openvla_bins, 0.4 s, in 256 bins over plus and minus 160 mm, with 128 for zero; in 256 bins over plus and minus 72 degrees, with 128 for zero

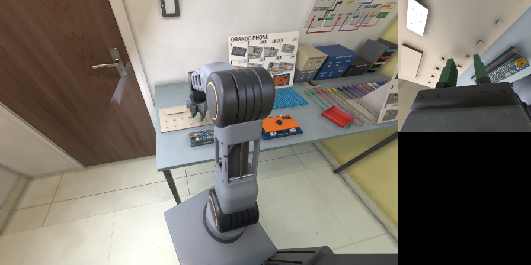R -4 -80 710, 0 64 77, 85 41 -33, 36. Base. Head -27 51. Camera 545, 0 -64 -77

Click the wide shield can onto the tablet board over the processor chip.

123 79 175 128 91 83 134 128 128 128 128 128
